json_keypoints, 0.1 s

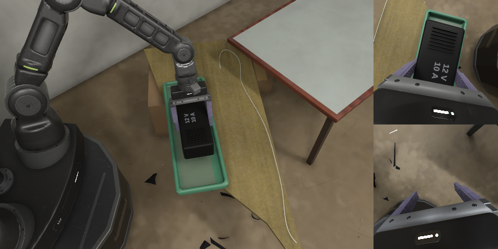R 445 -306 385, 0 0 -100, 0 -100 0, 110. L 505 299 324, 11 -33 -94, -96 -27 -1, 100. Camera 642 -292 1186, -15 56 -82, 99 14 -9
{"right": {"points": [444.9, -306.3, 505.3, 444.6, -241.3, 385.3, 444.6, -371.3, 385.3]}, "left": {"points": [491.8, 339.2, 436.5, 446.9, 282.7, 323.4, 562.3, 315.4, 324.9]}}

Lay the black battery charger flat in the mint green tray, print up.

{"right": {"points": [444.6, -306.6, 505.1, 444.5, -241.6, 385.1, 444.5, -371.6, 385.1]}, "left": {"points": [478.6, 354.5, 432.8, 440.2, 300.2, 319.8, 541.9, 329.2, 320.7]}}
